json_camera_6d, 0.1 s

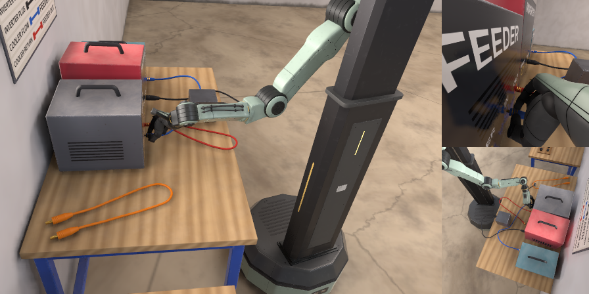R -281 -41 1440, -59 67 44, -12 -61 78, 1, tips 21 42 128, 24 69 132, 8 54 75, -14 52 67. Base. Camera 1725, 8 -79 -61
{"arm": {"position": [-0.281, -0.041, 1.440], "rotation": [-0.795, -0.409, -0.447, -0.122, -0.615, 0.779], "gripper": 0.001, "thumb": [0.021, 0.042, 0.128], "index": [0.024, 0.069, 0.132], "middle": [0.008, 0.054, 0.075], "ring": [-0.014, 0.052, 0.067]}, "base": [0.000, 0.000, 0.000]}

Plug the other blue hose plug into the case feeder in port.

{"arm": {"position": [-0.285, -0.039, 1.437], "rotation": [-0.794, -0.409, -0.449, -0.124, -0.614, 0.779], "gripper": 0.000, "thumb": [0.024, 0.056, 0.121], "index": [0.028, 0.051, 0.122], "middle": [0.008, 0.054, 0.075], "ring": [-0.014, 0.052, 0.067]}, "base": [0.000, 0.000, 0.000]}
